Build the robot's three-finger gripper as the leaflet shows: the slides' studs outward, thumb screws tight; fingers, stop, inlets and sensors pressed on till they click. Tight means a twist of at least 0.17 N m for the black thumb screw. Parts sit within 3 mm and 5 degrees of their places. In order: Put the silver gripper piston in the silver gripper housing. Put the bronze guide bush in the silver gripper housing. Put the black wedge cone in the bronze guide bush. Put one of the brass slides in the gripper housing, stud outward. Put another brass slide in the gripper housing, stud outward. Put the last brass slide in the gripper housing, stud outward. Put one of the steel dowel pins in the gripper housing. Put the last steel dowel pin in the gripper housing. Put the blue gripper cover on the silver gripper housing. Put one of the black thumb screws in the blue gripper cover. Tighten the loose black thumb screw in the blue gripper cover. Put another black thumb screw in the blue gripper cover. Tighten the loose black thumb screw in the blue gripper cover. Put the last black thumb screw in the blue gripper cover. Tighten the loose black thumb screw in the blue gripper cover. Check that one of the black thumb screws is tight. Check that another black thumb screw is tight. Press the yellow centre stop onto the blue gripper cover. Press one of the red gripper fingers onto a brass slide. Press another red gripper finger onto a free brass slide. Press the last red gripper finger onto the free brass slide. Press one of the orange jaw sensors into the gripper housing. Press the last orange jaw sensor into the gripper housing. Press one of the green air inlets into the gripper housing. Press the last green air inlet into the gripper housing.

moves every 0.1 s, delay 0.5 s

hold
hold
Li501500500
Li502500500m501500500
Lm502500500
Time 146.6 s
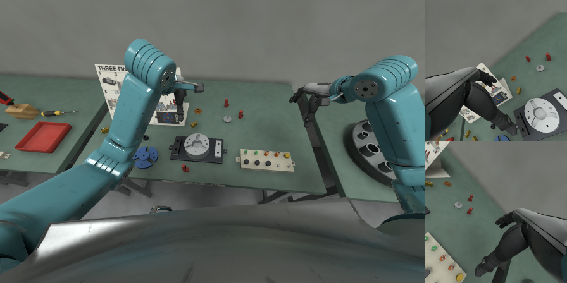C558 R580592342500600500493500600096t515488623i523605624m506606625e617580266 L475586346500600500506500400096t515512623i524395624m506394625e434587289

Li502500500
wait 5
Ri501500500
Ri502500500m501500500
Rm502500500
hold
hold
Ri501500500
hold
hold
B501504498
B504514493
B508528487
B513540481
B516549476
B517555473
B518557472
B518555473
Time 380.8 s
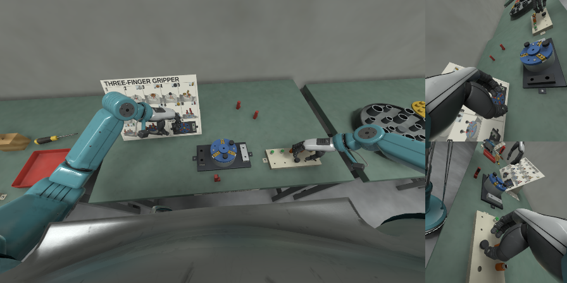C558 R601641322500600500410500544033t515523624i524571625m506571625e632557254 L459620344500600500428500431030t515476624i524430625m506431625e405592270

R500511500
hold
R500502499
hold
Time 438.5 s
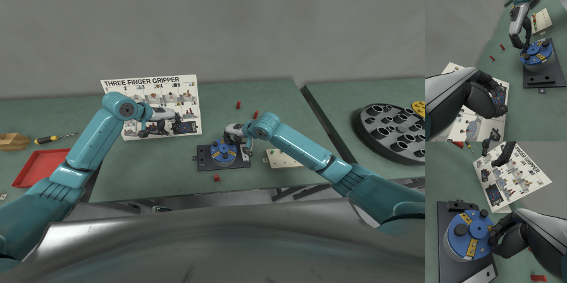C558 R524637339501600499439501579010t504534623i524557624m506561625e595595275 L459620344500600500428500431030t515476624i524430625m506431625e405592270

hold
Rt508508498i499493498m500501501
Rt508501500i499498499m501506502
Rt508492502i500503500m501512503
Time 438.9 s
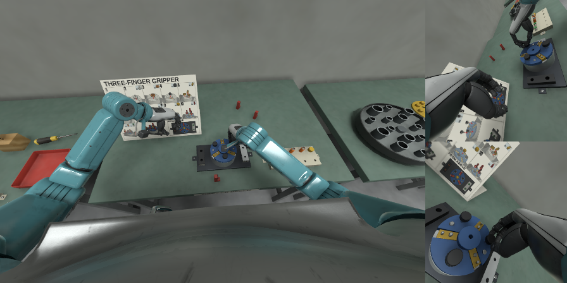C558 R525637339500600500490500599004t508538622i524561626m506552621e583603268 L459620344500600500428500431030t515476624i524430625m506431625e405592270

Rt507489502i500505500m501514502
Rt509489502i500506500m500510501
Rt507493501i500504500
R499501500500499499500t502497501i500501500
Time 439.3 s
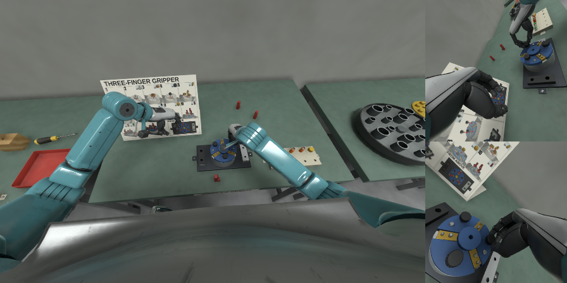C558 R525637339500600500490500600004t507538622i524562625m506553622e582603268 L459620344500600500428500431030t515476624i524430625m506431625e405592270

Rt499500500
hold
hold
R500496500t500496500i500505500m500504500
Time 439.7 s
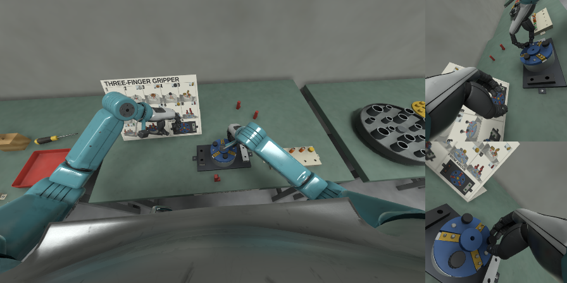C558 R524637339500600500490500599023t514528624i524566625m506566625e582603269 L459620344500600500428500431030t515476624i524430625m506431625e405592271

R501489500t500496500
R510486500500499500500
R528492499500498500500
R544498498500496500500
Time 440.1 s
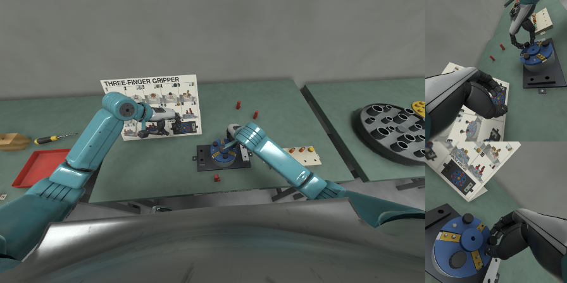C558 R524637339501600500489500599027t515526624i524567625m506568625e582603269 L459620344500600500428500431030t515476624i524430625m506431625e405592270

R552501497499495500500
R554502497499495500500
R554503498500495500500e548474483
R554503498500495500500
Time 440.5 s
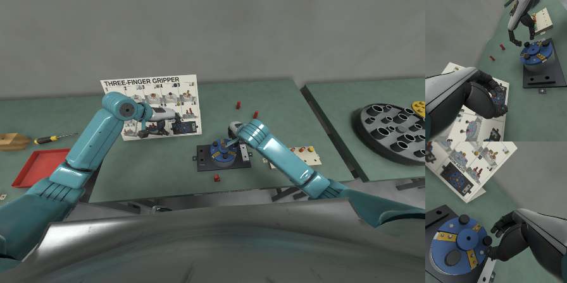C558 R527633339501600500488500599035t515522624i524572625m506572625e583602269 L459620344500600500428500431030t515476624i524430625m506431625e405592270

R555502498500496501500
R555502498500496501500
R555503498500495500500
R554504498500495499500
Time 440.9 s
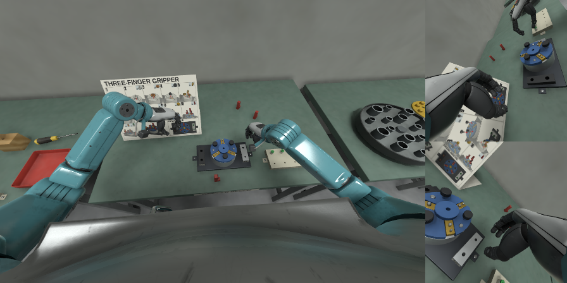C558 R548633338501600500481500598035t515522624i524572625m506572625e601596263 L459620344500600500428500431030t515476624i524430625m506431625e405592270

R553504498500495500500
R553504497499495500500
R554503498499496500500
R555502498500496500500
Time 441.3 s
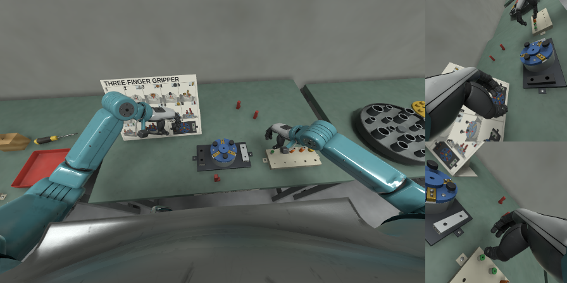C558 R571634336500600500474500597035t515522624i524572625m506572625e619582255 L459619344500600500428500431030t515476624i524430625m506431625e405591271

R556502498500495500500
R554504499500495500500
R549508502500496500500
R538512505500497500500
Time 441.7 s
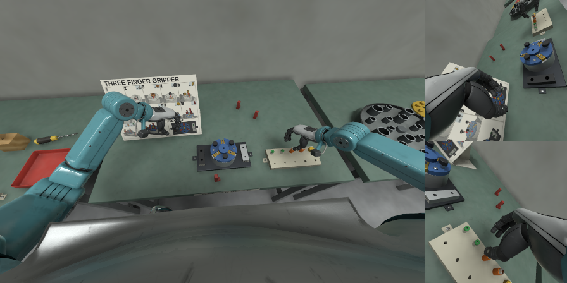C558 R594636335500600500467500594035t515522624i524572625m506572625e630565251 L459619344500600500428500431030t515476624i524430625m506431625e405591270

R521515507
R507514508
R500509505
R499504502
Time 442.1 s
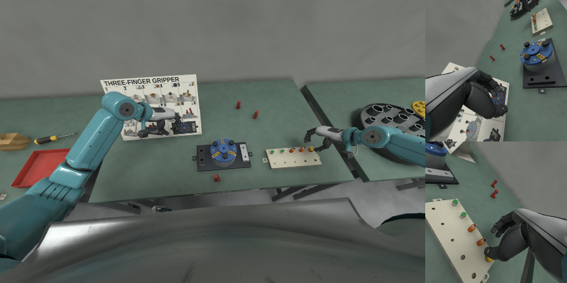C558 R617637334500600500461500592035t515522624i524572625m506572625e634553252 L459619344500600500428500431030t515476624i524430625m506431625e405592270

R500502500
hold
R500500501
hold
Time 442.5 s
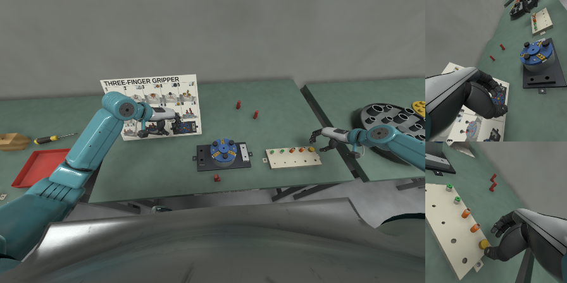C558 R625643337500600500459500591035t515522624i524572625m506572625e631562253 L459619344500600500428500431030t515476624i524430625m506431625e405592270

hold
hold
R500506500
R499512500
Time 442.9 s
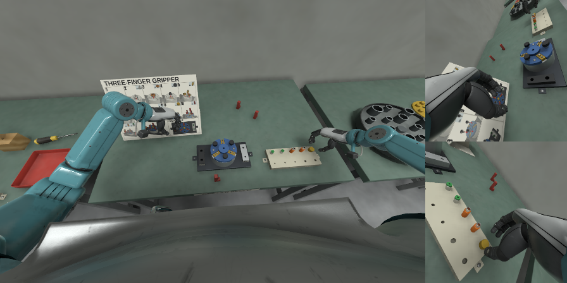C558 R625643337500600500459500591035t515522624i524572625m506572625e630563253 L459619344500600500428500431030t515476624i524430625m506431625e405591270

R499516500
R499517501
R500515500
R500512500
R500507500
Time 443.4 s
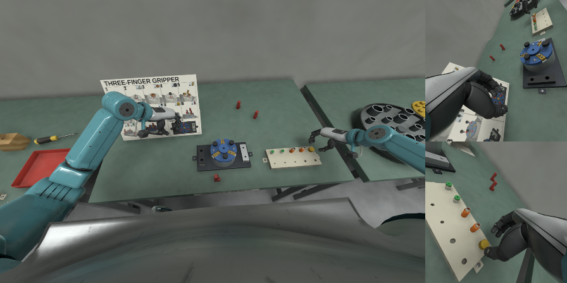C558 R625644338500600500459500591035t515522624i524572625m506572625e630564254 L459619344500600500428500431030t515476624i524430625m506431625e405591271

hold
hold
Rt500504500i500497500m500497500
Rt500506500i500495500m500495500
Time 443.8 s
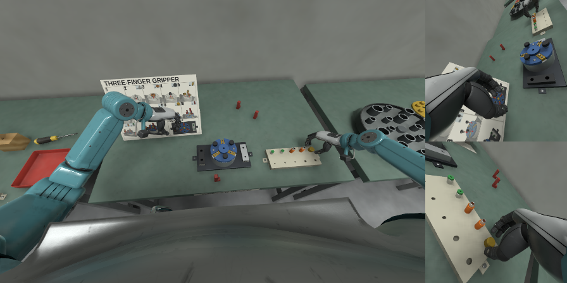C558 R625651338500600500459500591035t515522624i524572625m506572625e627570255 L459619344500600500428500431030t515476624i524430625m506431625e405591270

Ri500495500
Rt500505500i500494500m500495500
Rt500504500i500494500m500495500
Rt500504500i500494500m500495500
Rt500499500i500494500m500495500
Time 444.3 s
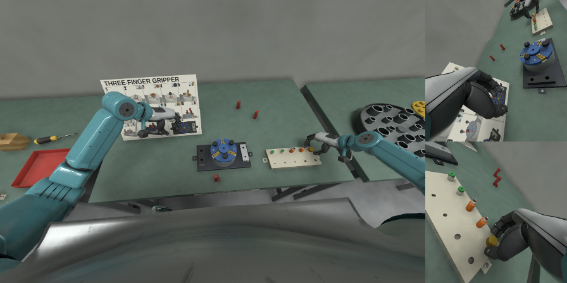C558 R625653338500600500459500591032t515523624i524571626m506570625e626571255 L459619344500600500428500431030t515476624i524430625m506431625e405591270

Ri500494500m500499500
Rt500504499i499498499m500499499
Rt501511498i499498499m500498499
Rt501512497m500497498
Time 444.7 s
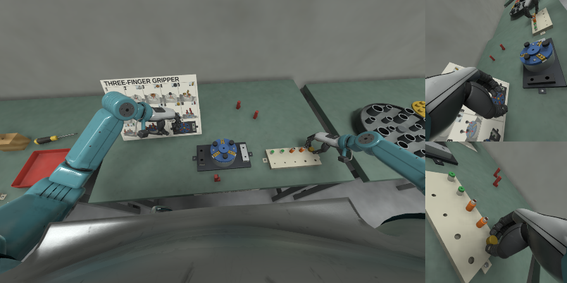C558 R625653338500600500459500591020t515529625i524564626m506564625e626571255 L459619344500600500428500431030t515476624i524430625m506431625e405591270

R500498500t501509498m500497499
R500495500i499496499
R500492500i499496498
R500490500t501508498m500496498
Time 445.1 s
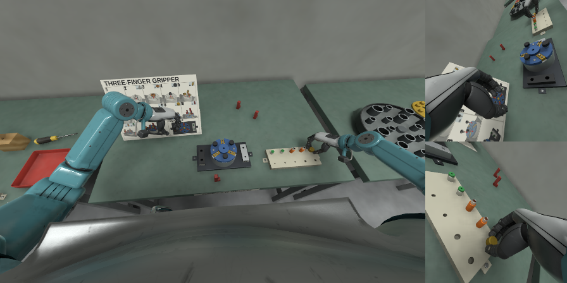C558 R625653338500600500459500591019t515528625i524560626m506562625e626571255 L459619344500600500428500431030t515476624i524430625m506431625e405591270

R500489500
R500490500
R500494500t501509498m500496499
R500498500500499501500i499495499
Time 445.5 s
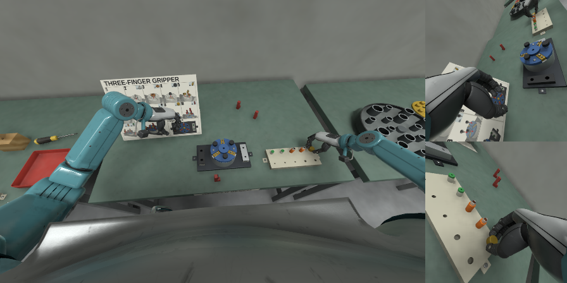C558 R625651338500600500459500591017t515530624i524562626m506563625e627570255 L459619344500600500428500431030t515476624i524430625m506431625e405591270

hold
R500500500500500500500m500495498
Rt501510497
hold
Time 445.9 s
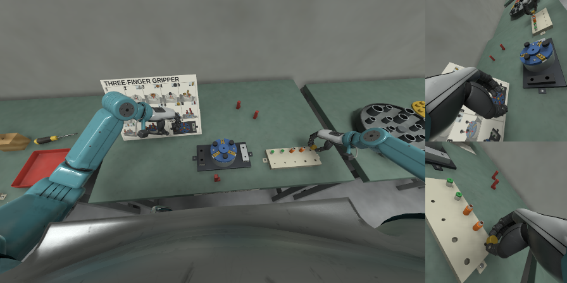C558 R625647338500600500459500591017t515530624i524562625m506563625e629567254 L459619344500600500428500431030t515476624i524430625m506431625e405591270

hold
R500492500
R497483500m499494498
R483477500500501500500t501511497i499494498
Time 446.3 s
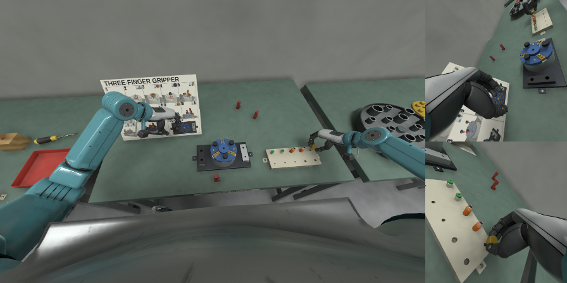C558 R625647338500600500459500591017t515530624i524561625m507563625e629567254 L459619344500600500428500431030t515476624i524430625m506431625e405591270

R467476499500503500500
R456476498500503500500
R452476498500503501500
R449479498499503501500
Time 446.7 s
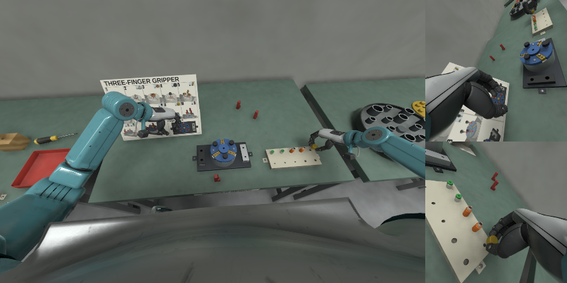C558 R624645338500600500459500591017t515530624i524561625m507563625e629566254 L459619344500600500428500431030t515476624i524430625m506431625e405592270

R448482497499503500500
R448486498498503500500
R448488498498503500500
R447491498498503500500
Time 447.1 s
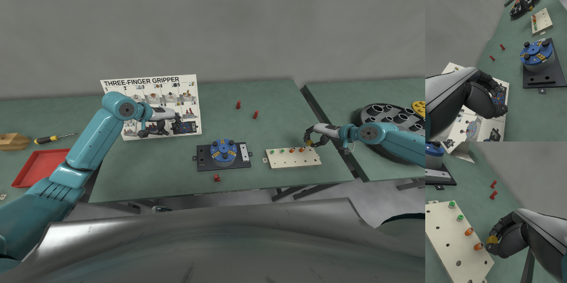C558 R610635337501600500462500592016t515530624i524561625m506562625e633555253 L459619344500600500428500431030t515476624i524430625m506431625e405592270

R446493497497503499500
R445496497496502499500
R445499498496502499500
R445501498496502499500
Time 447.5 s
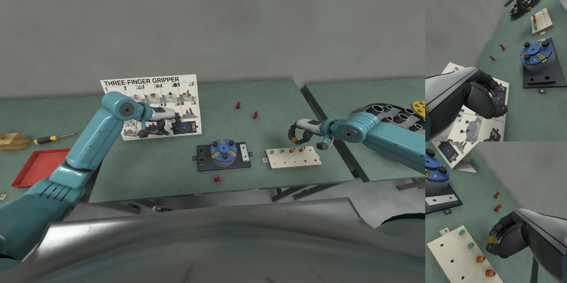C558 R589628337500600498466502594016t515530624i524561625m506562625e632558254 L459619344500600500428500431030t515476624i524430625m506431625e405591271

R444502497496502498500
R444502497496501498500
R445502498496501498500
R446502498496502499500
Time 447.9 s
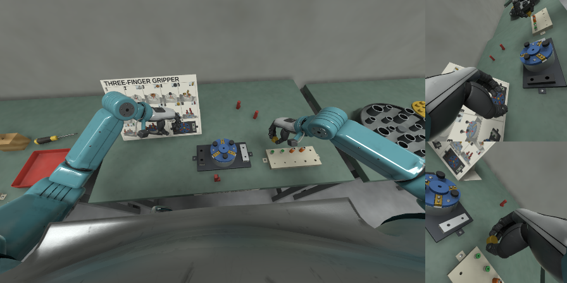C558 R566625335502600493470507595016t515530624i524561625m506562625e623574261 L459619344500600500428500431030t515476624i524430625m506431625e405591271

R446502498496502499500t500511497
R448503498496501499500
R453505498497501498500
R470510498
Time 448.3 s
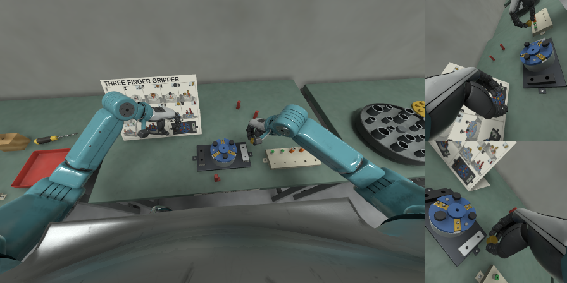C558 R542626335504599487472513595016t515530624i524561625m506562625e606588272 L459619344500600500428500431030t515476624i524430625m506431625e405591271

R487514499
R497512499
R500507500
R500503500
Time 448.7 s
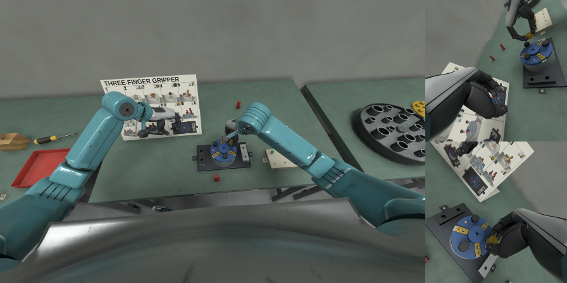C558 R520627334505598481475519595016t515530624i524561625m506562625e586595282 L459619344500600500428500431030t515476624i524430625m506431625e405591271

hold
R500501500
hold
hold
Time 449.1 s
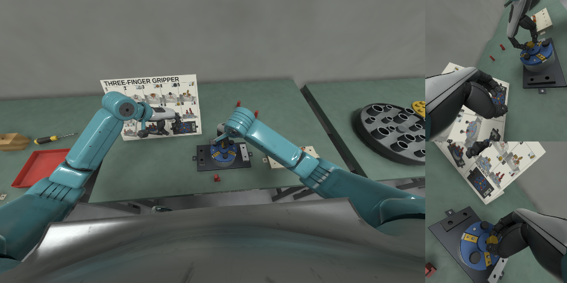C558 R514632333506598481476520595016t515530624i524561625m506562625e578597283 L459619344500600500428500431030t515476624i524430625m506431625e405591271

R500500500499501500500
hold
R500499500500500500500
R500501500
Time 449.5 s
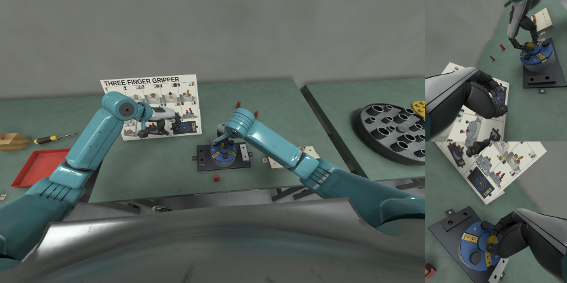C558 R515632333506598481476520595016t515530624i524561625m506562625e579597283 L459619344500600500428500431030t515476624i524430625m506431625e405591270

R500504499
R500506499499500499500
R500505500
R499503501
R499502503
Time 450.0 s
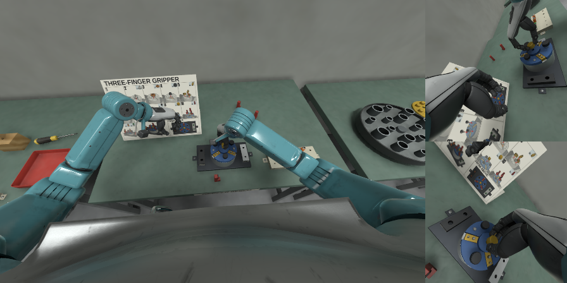C558 R515632333506598480476521595016t515530624i524561625m506562625e578597283 L459619344500600500428500431030t515476624i524430625m506431625e405591270

R499501504
R499501504
R500501502503500501500
R501501499509500503500
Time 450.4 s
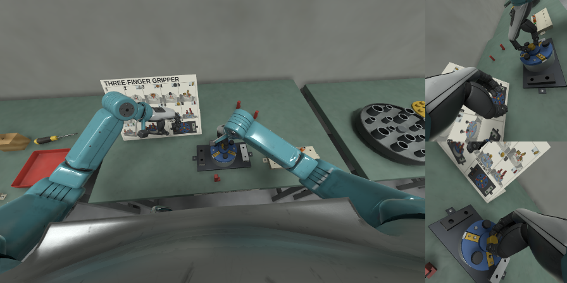C558 R515634333507598479476522595016t515530624i524561625m506562625e578597283 L459619344500600500428500431030t515476624i524430625m506431625e405591270

R502502496513501504500
R502502494514501504500i499496499e517504482
R502502495511500503500
R501502497
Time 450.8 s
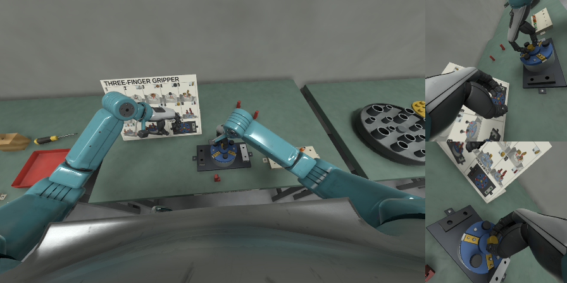C558 R514635335507598480476522595016t515530624i524561625m506562625e577597283 L459619344500600500428500431030t515476624i524430625m506431625e405591270

R500501499502500500500
hold
hold
hold
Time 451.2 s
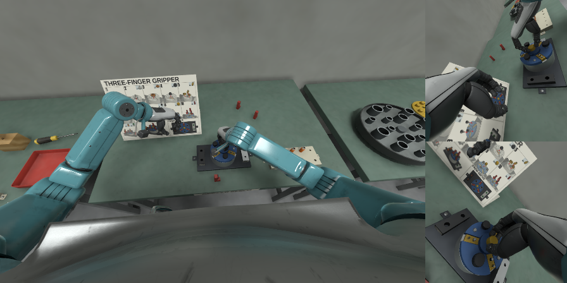C558 R515636333502600496476504597016t515530624i524561625m506562625e582599277 L459619344500600500428500431030t515476624i524430625m506431625e405592270

R500502500t500513496i499494498m500493496
R500504499
R500504499m500493497
R501504500
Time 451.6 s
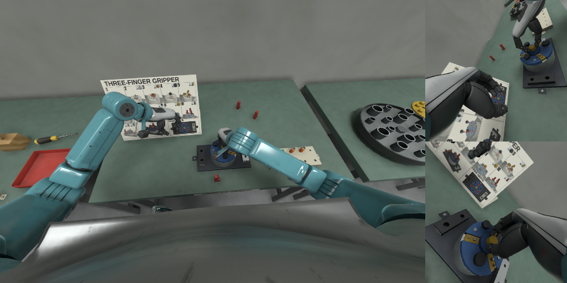C558 R515636333502600500476500597016t515530624i524561625m506562625e584599275 L459620344500600500428500431030t515476624i524430625m506431625e405592270

R501504500
hold
hold
Rt501510497i499497499m500495498
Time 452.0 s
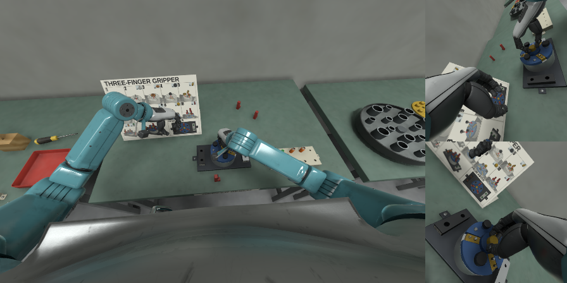C558 R514637333501600500476500597016t514530624i524561625m506562624e584599275 L459620344500600500428500431030t515476624i524430625m506431625e405592270

R501502500t501507499i500498500m501496499
Rt500506499i500499500m501497499
R501501500t500504499m500498499
R501500499t500504499
R500498500t500503499i500499499m500498499
R500495500i500499500m500498500
R500492500t500502500
R500490500i499499500
R500490500
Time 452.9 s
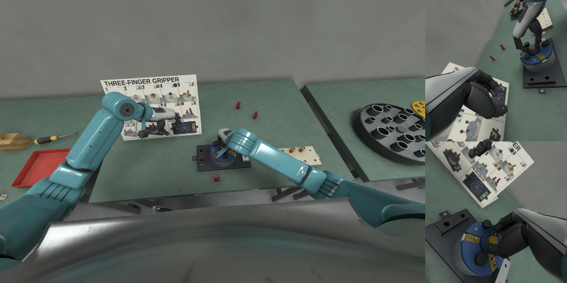C558 R515637333501600500476500597017t515530624i524561625m506563625e584599275 L459620344500600500428500431030t515476624i524430625m506431625e405592270

Rt501502500i499498500
Ri500498500
R500500500t500501500m500499500
Rt500504500i500494500m500496501
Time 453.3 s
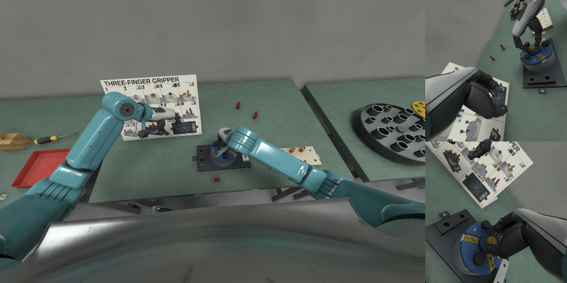C558 R515635333502600500476500597018t515530624i524562626m506563625e584599275 L459620344500600500428500431030t515476624i524430625m506431625e405592270

Rt500504500
Rt500504500i500494500m500496500
Rt500504500i500494499m500494499
Rt500502500i500497500m500497500
R503498502500499500500t500494500i500512500m500507500
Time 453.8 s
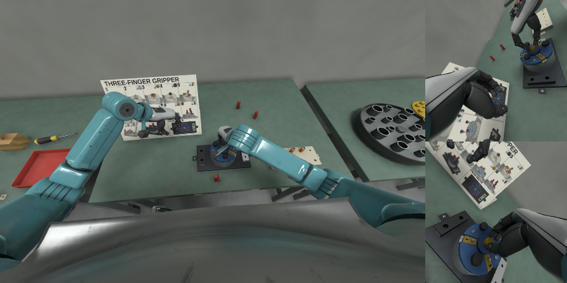C558 R515633333502600500476501597013t515532624i524559625m506561625e584599276 L459620344500600500428500431030t515476624i524430625m506431625e405592270

R508494507500498500500t500487500i501517500m500515500
R518492516500496500500i500516500
R529492524499494500500
R538493531499492501500
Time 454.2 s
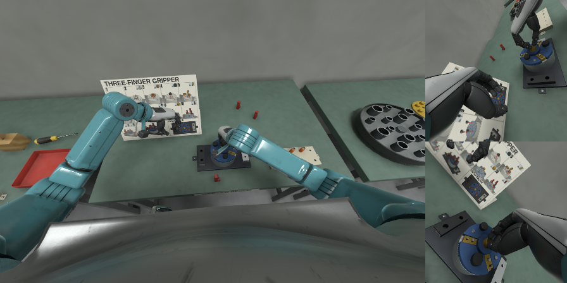C558 R515633333502600500476501597003t515537624i524553626m506556625e584599276 L459620344500600500428500431030t515476624i524430625m506431625e405592270

R541494534500491501500
R542494535500491501500
R543494535500491500500
R543494535500490500500
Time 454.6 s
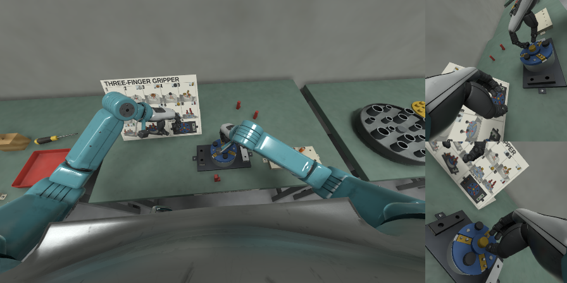C558 R518631336502600500473501596023t515528624i524566626m506566625e587597278 L459620344500600500428500431030t515476624i524430625m506431625e405592270

R542493536501490501500
R541494535501491501500
R542494535500491501500
R541494534500491500500
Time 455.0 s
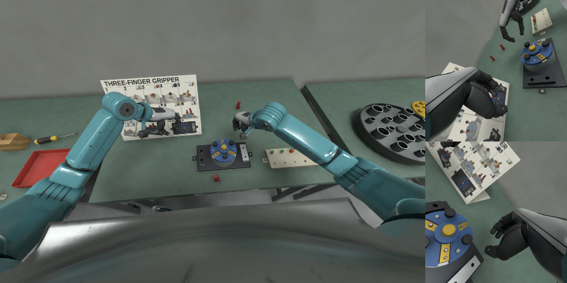C558 R535628349501600499461501592029t516525624i524569626m506569625e599588281 L459620344500600500428500431030t515476624i524430625m506431625e405592270

R538494533500491500500
R531495526500493500500
R523496519501495500500
R513498511501497500500
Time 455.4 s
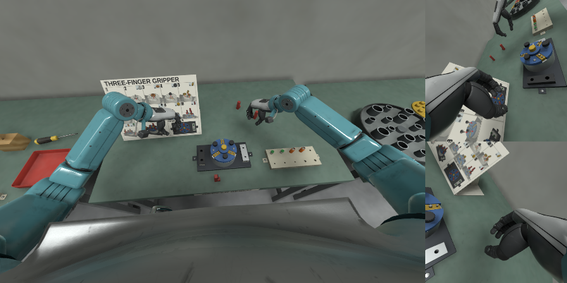C558 R553626364500600500449500586029t516525624i524569626m506569625e606579284 L459620344500600500428500431030t515476624i524430625m506431625e405592270

R505499504
hold
hold
hold
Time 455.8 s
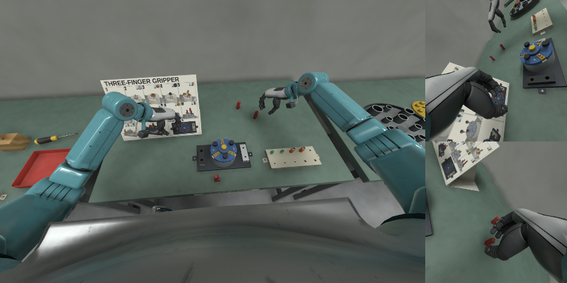C558 R569623377500600499439500579029t516525624i524569626m506569625e604573291 L459620344500600500428500431030t515476624i524430625m506431625e405592270

B503498506
B510492520
B520484537
B528478552
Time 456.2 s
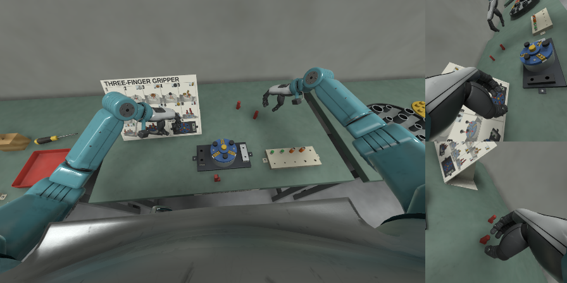C558 R572623380499600500437500577029t516525624i524569626m506569625e603572293 L459620344500600500428500431030t515476624i524430625m506431625e405592270

L501501502499500501500 B533475560
B532475559
L499500500 B528478552
B520484538
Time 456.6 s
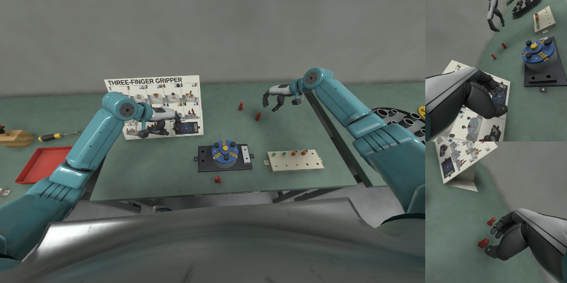C558 R573622380500600500437500577029t516525624i524569626m506569625e604572291 L459619345500600501428501431030t515476624i524430625m506431625e405592272

B511492520
hold
hold
hold
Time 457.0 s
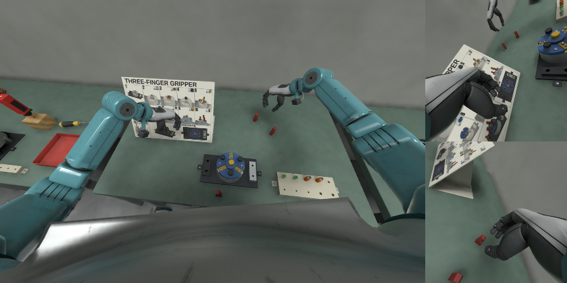C558 R572623380499600500437500577029t516525624i524569626m506569625e603572289 L459620344500600500428499431030t515476624i524430625m506431625e404591270

hold
hold
hold
hold
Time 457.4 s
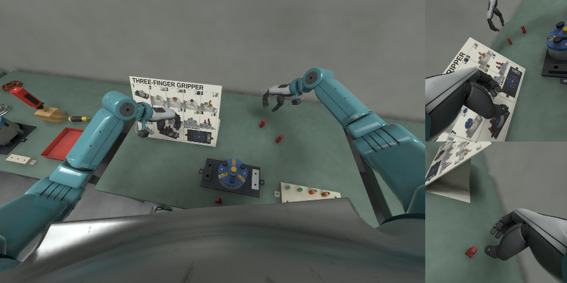C558 R572623380500600500437500577029t516525624i524569626m506569625e603572293 L459620344500600500428499431030t515476624i524430625m506431625e405591271

R500507498
R501516496500501500500
R501527496500502500500
R501532499
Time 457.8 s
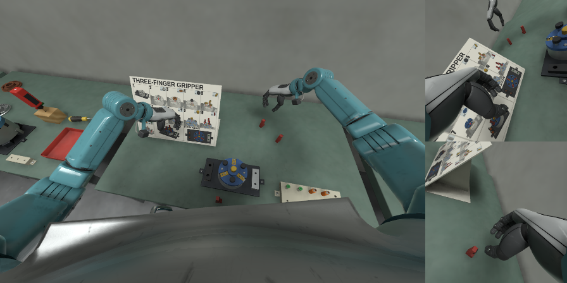C558 R572623380500600500437500577029t516525624i524569626m506569625e603572293 L459620344500600500428499431030t515476624i524430625m506431625e405591271

R500529502500501499500
R499521505
R499512505
R500505503
